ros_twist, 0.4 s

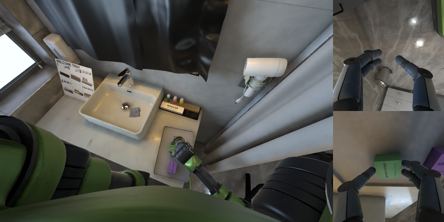R 303 -19 832, 3 24 -97, -100 0 -3, 57, tips 0 -38 145, 12 37 147, -12 37 146. L 47 479 743, 0 34 -94, -51 -81 -30, 30, tips 0 24 145, 12 -23 146, -12 -23 146. Base. Camera 97 7 1692, 49 5 -87, 9 -100 0

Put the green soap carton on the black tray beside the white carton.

right_twist: {linear: {x: 0.000, y: 0.000, z: 0.000}, angular: {x: 0.00, y: 0.00, z: 0.00}}
right_gripper: {position: 0.042}
right_thumb: {thumb_x: 0.000, thumb_y: 0.021, thumb_z: -0.002}
right_index: {index_x: 0.000, index_y: -0.015, index_z: -0.002}
right_middle: {middle_x: 0.000, middle_y: -0.015, middle_z: -0.002}
left_twist: {linear: {x: 0.000, y: 0.000, z: 0.000}, angular: {x: 0.00, y: 0.00, z: 0.00}}
left_gripper: {position: 0.030}
left_thumb: {thumb_x: 0.000, thumb_y: 0.000, thumb_z: 0.000}
left_index: {index_x: 0.000, index_y: 0.000, index_z: 0.000}
left_middle: {middle_x: 0.000, middle_y: 0.000, middle_z: 0.000}
cmd_vel: {linear: {x: 0.000, y: 0.000}, angular: {z: 0.000}}
